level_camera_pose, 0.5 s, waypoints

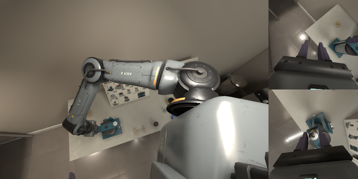R -280 802 70, 0 100 0, 0 0 100, 38. L -346 704 -184, -49 81 33, 56 0 83, 34. Camera 1048, 0 90 44, 100 0 0
R430700268500600500500500600038 L413676204451581533556500583034

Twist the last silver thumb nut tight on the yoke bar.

R430700268500600501414500551038
